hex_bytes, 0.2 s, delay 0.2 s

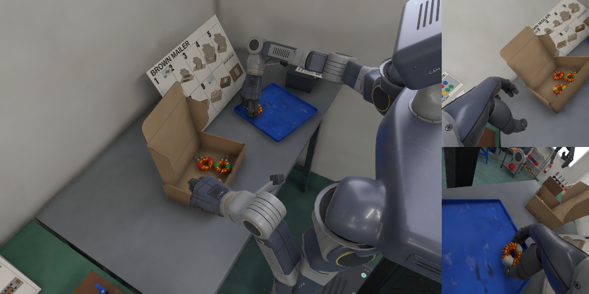R 80 900 971, 0 100 0, -28 0 -96, 51, tips 15 9 125, 24 75 125, 6 76 125, -10 40 60, -21 40 55. L -73 724 454, -25 94 23, 68 34 -64, 60, tips 15 -9 124, 24 -84 125, 6 -85 125, -10 -41 66, -21 -39 60. Base. Camera 922, -4 75 66, 100 6 0

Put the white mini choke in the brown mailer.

8028326F18008008009E280080080080080080080080080080180C7EE7FF8027F48008008008008008005FE800800800800800800800800800800800800800800800800800800
